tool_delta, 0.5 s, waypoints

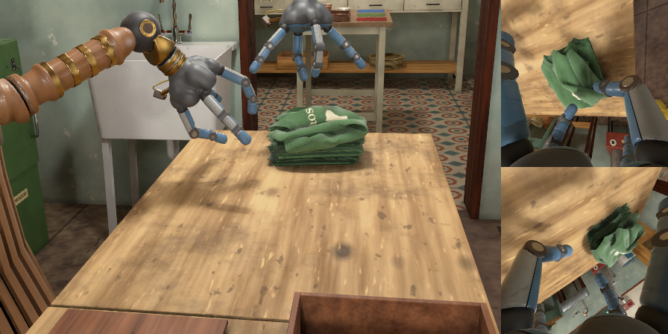R -46 373 1337, 64 74 20, 73 -67 14, 69, tips 0 -44 179, 146 0 157, 0 45 179, -146 0 158. L 136 312 1551, 4 95 -31, -30 31 90, 52, tips 0 37 177, 143 0 160, 0 -34 177, -144 0 160. Camera 500, -1 34 94, 100 3 0

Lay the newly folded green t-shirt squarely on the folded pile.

R500500500500500500501t500500500i500500501m500500500r500500500 L524470520495492518498t500500501i503500497m500500502r498500499
